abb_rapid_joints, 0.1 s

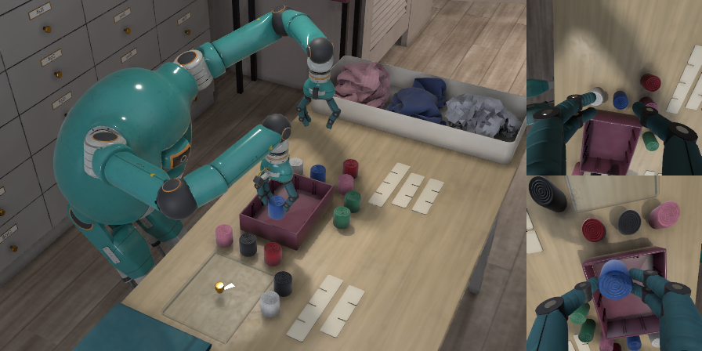R joints 115 54 -65 97 99 -100 -97, 509 -96 133, 0 0 -100, -97 22 1, 39, tips 0 -28 145, 12 28 147, -12 28 147. L joints 127 79 -80 102 -70 96 55, 497 240 177, 0 0 -100, 100 4 0, 50, tips 0 34 146, 12 -33 147, -12 -33 147. Torso joints 379. Base. Camera 1045 -1312 1262, -34 71 -62, 91 41 -2
T_ROB_R: MoveAbsJ [115.4,54.1,-64.6,96.7,99.0,-100.5,-97.2], vmax, fine, tool0;
T_ROB_R: g_MoveTo 39.1;
T_ROB_R: Set_thumb [0.0,-28.4,145.5];
T_ROB_R: Set_index [11.5,27.9,146.6];
T_ROB_R: Set_middle [-11.5,27.6,146.9];
T_ROB_L: MoveAbsJ [127.4,78.5,-80.2,102.3,-70.2,96.3,54.9], vmax, fine, tool0;
T_ROB_L: g_MoveTo 50.2;
T_ROB_L: Set_thumb [0.0,34.4,145.7];
T_ROB_L: Set_index [11.5,-33.1,146.9];
T_ROB_L: Set_middle [-11.5,-32.8,146.5];
Set_torso [379.3];
Set_base [0.0,0.0,0.0];

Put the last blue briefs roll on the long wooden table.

T_ROB_R: MoveAbsJ [114.9,56.0,-65.6,88.2,97.5,-100.8,-107.8], vmax, fine, tool0;
T_ROB_R: g_MoveTo 24.6;
T_ROB_R: Set_thumb [0.0,-17.7,142.7];
T_ROB_R: Set_index [11.5,19.0,144.5];
T_ROB_R: Set_middle [-11.5,18.7,144.9];
T_ROB_L: MoveAbsJ [127.3,78.6,-80.2,102.3,-70.2,96.2,54.9], vmax, fine, tool0;
T_ROB_L: g_MoveTo 50.7;
T_ROB_L: Set_thumb [0.0,33.8,145.8];
T_ROB_L: Set_index [11.5,-32.9,146.9];
T_ROB_L: Set_middle [-11.5,-32.5,146.6];
Set_base [0.0,0.1,0.0];
